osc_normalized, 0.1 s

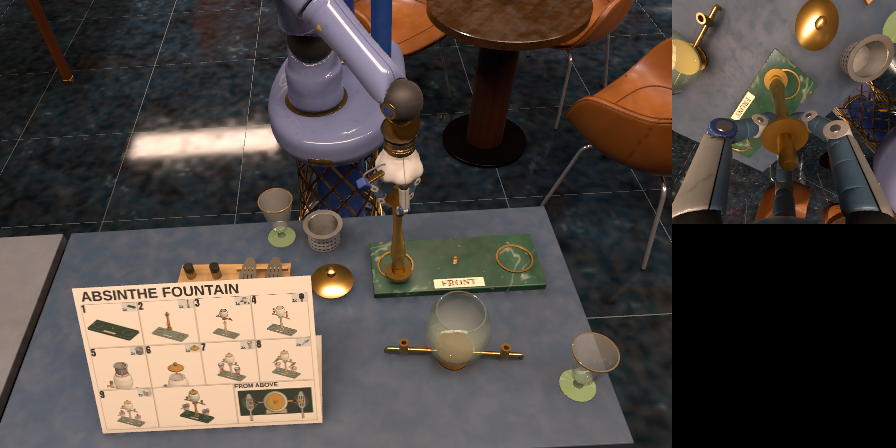R 437 245 224, 0 0 -100, -94 -34 0, 15, tips 0 -18 145, 13 8 146, -12 8 146. Base. Camera 1256 309 1065, -66 -16 -74, -17 98 -5

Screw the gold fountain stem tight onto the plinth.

[0.000, 0.001, 0.024, 0.000, 0.000, 0.000, 0.99, 0.000, 0.000, 0.000, 0.000, 0.000, 0.000, 0.000, 0.000, 0.000, 0.000, 0.000, 0.000]
